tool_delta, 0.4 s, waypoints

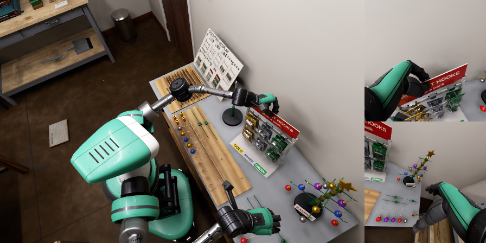R 141 868 100, 0 100 0, 99 0 12, 96, tips 15 -12 123, 21 106 124, 4 106 125, -13 107 122, -28 104 102. L 290 909 542, 36 90 -25, -78 15 -61, 0, tips 16 -40 123, 24 -54 125, 7 -52 125, -10 -43 56, -22 -42 50. Base. Camera 1301, -11 86 50, 99 13 0

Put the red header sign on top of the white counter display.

R501500500 L496501511500496500500t499488495i498505498m499507496r500500500l501500500 B500500500
